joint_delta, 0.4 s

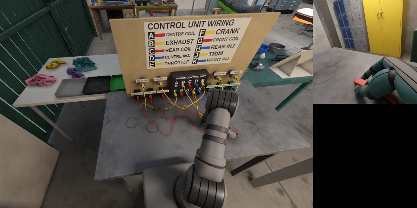R joints 26 53 -6 108 95 -58 45, 321 -377 10, 27 -77 -57, -95 -33 0, 4, tips 13 28 104, 13 52 105, 5 37 57. Torso joints 587. Base. Head -8 49. Camera 17 147 707, 65 -9 -75, -14 -99 0

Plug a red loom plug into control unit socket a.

R494407503549511493449496t500506498i501493498m500500498
